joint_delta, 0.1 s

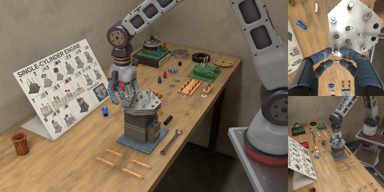R joints 19 23 107 0 49 -162, 777 -168 188, 0 0 -100, -80 59 0, 18, tips 19 -17 147, 18 17 147, -18 17 147, -18 -17 147. Torso joints 399. Base. Camera 755 753 761, -5 -85 -52, -100 6 0

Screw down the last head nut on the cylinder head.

R501501498500501524491t500505500i500495500m500496500r500505500 B500500500
